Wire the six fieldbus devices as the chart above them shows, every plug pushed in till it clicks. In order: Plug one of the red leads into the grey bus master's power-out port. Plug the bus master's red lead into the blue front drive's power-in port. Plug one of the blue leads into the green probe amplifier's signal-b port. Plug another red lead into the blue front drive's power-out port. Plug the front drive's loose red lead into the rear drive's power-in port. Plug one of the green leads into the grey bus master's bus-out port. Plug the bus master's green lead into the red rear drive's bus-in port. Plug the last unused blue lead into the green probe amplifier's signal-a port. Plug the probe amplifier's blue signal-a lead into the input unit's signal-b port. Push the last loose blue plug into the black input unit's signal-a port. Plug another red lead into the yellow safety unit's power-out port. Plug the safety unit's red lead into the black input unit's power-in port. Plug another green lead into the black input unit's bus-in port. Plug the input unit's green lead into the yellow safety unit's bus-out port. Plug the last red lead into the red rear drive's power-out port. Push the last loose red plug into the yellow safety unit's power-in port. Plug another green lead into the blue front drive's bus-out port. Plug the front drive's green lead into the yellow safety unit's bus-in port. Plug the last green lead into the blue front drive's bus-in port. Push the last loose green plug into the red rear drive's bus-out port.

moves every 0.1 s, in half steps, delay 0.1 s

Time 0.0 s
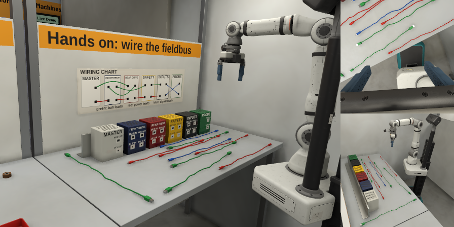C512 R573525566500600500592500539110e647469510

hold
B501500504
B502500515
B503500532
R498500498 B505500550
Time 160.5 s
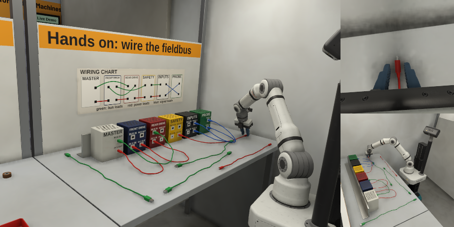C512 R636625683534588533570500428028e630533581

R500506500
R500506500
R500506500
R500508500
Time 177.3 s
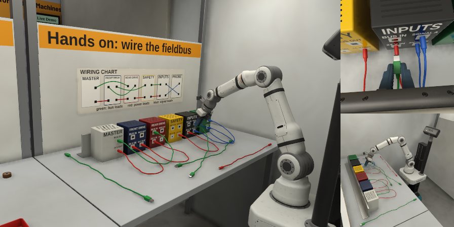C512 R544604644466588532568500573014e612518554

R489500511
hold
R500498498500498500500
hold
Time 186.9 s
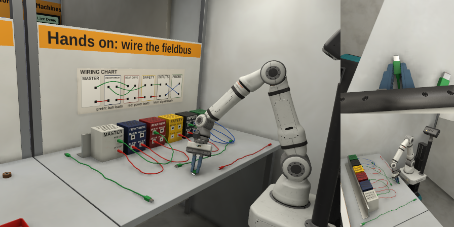C512 R536626522484588456406500534014e608510524

R503458512500506500500
R506444531502516500500
R504444548500526500500
R505452565500532500500
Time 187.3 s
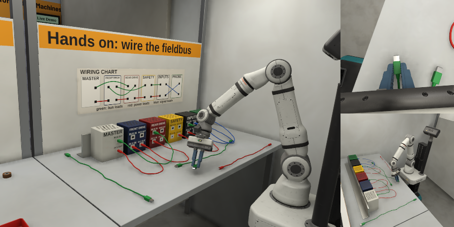C512 R536617527480588458409499542014e616507523

R509462573500536498500
R509470571500536500500
R507476569500536500500
R507482569500536500500
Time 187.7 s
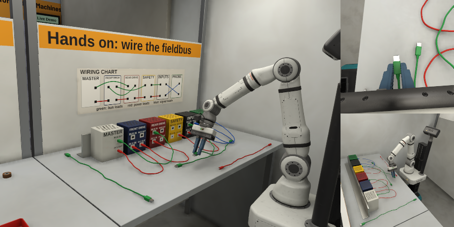C512 R538609542469588464424500565014e622506523

R507486567500536500500
R507488565502538500500
R507488563502538500500
R508488561500536500500
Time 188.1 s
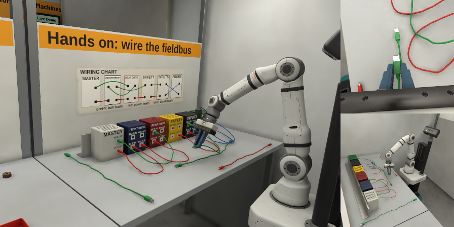C512 R539606557460588474445500583014e625505523

R508490561500536500500
R506490561500536500500
R506490561500536500500
R508492561502536500500
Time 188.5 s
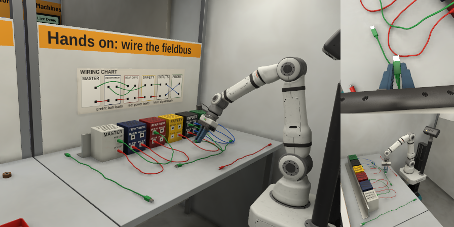C512 R541603570455588485470500595014e626505525

R506490561502536500500
R506490561500538500500
R506492561500538500500
R503492562500536500500
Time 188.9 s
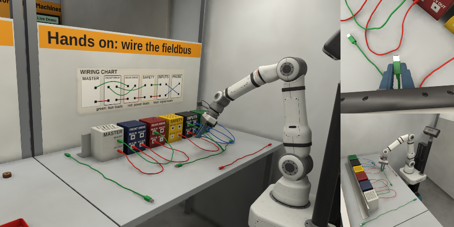C512 R542602584452588499498500600014e626506526

R501492562500536500500
R501494564500536500500
R501494566502536500500
R497496568502536500500
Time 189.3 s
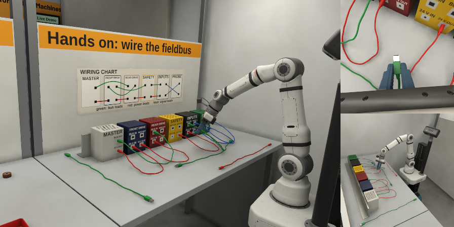C512 R542600598454588511525501597014e624507530

R493498572500536500500
R486502575500538500500
R478508575502536500500
R465516566502534500500
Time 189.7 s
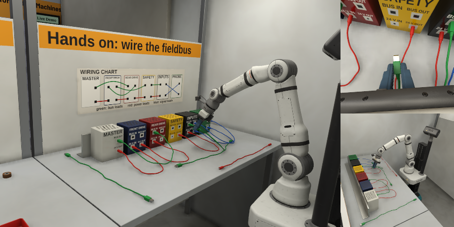C512 R540600614459588524551501586014e618510537

R456520557500530500500
R455518545500522500500
R459512535502514500500
R470504528
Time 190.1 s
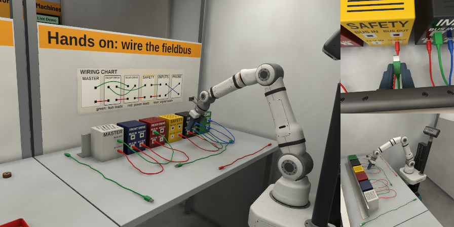C512 R531604626465588531567500575014e608515546

R478500520500502500500
R489498511
hold
hold
